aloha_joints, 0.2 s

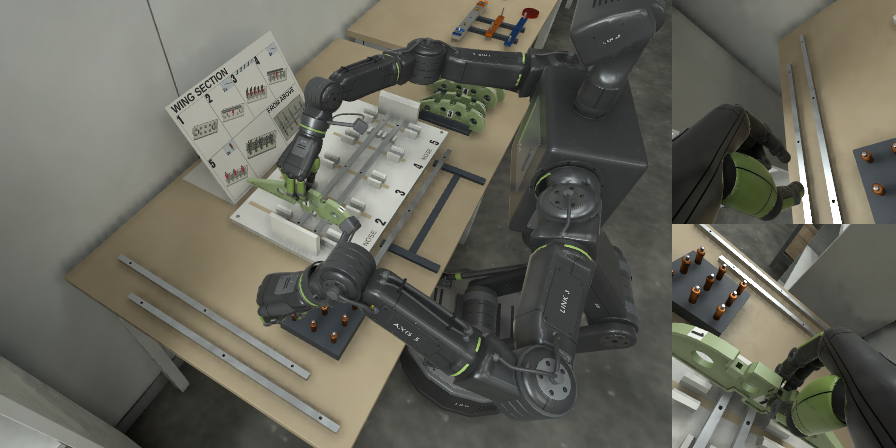R joints 92 -4 -84 52 102 -59 -22, 554 164 144, 2 3 -100, 26 96 3, 7, tips 16 36 124, 24 58 125, 6 58 125, -10 43 56, -22 42 50. L joints 68 82 -49 97 80 -73 14, 482 476 186, 1 1 -100, -100 -1 -1, 12, tips 15 -28 125, 15 -65 125, 7 -44 74, -10 -40 66, -21 -39 60. Torso joints 375. Base. Camera 307 796 884, 16 -60 -78, -96 -27 0
[1.193, 1.430, -0.861, 1.689, 1.393, -1.274, 0.236, 0.12, 0.015, -0.028, 0.125, 0.015, -0.065, 0.125, 0.007, -0.044, 0.074, -0.010, -0.040, 0.066, -0.021, -0.039, 0.060, 1.607, -0.061, -1.472, 0.912, 1.774, -1.023, -0.389, 0.07, 0.016, 0.036, 0.124, 0.024, 0.058, 0.125, 0.006, 0.058, 0.125, -0.010, 0.043, 0.056, -0.022, 0.042, 0.050, 0.375, 0.000, 0.000, 0.000]

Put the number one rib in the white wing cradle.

[1.193, 1.430, -0.861, 1.690, 1.393, -1.274, 0.237, 0.12, 0.015, -0.028, 0.125, 0.015, -0.066, 0.126, 0.007, -0.044, 0.075, -0.010, -0.040, 0.066, -0.021, -0.039, 0.060, 1.540, -0.055, -1.485, 0.920, 1.731, -0.973, -0.433, 0.00, 0.018, 0.057, 0.116, 0.022, 0.046, 0.121, 0.005, 0.049, 0.120, -0.011, 0.043, 0.056, -0.022, 0.042, 0.050, 0.375, 0.000, 0.000, 0.000]
